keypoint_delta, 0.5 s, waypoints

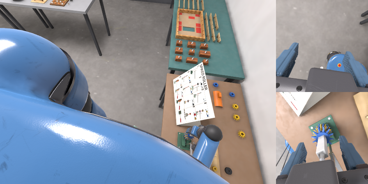R 348 791 107, 6 99 11, 88 0 -47, 70. L -365 690 334, 8 91 41, 98 0 -19, 94. Base. Camera 1748, 0 89 45, 100 0 0

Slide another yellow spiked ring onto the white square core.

R481460464 L620436616451507535459507422 B500500500
